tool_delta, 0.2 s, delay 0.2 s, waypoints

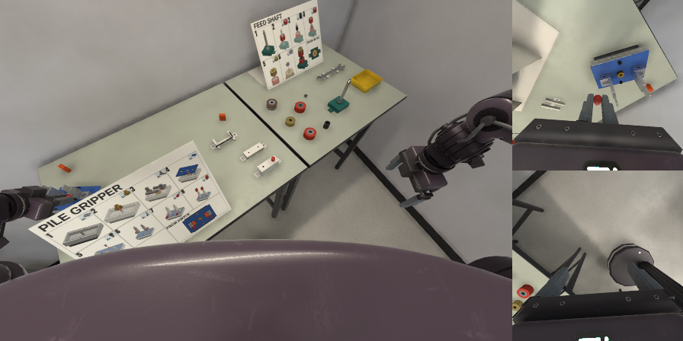R 418 530 245, 0 100 0, 1 0 -100, 110. L -593 579 220, 0 88 48, -95 -16 29, 15. Base. Camera 723, 0 87 48, 100 0 0

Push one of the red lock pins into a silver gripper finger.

R500499500500499499500 L560505534493472462485 B500500500
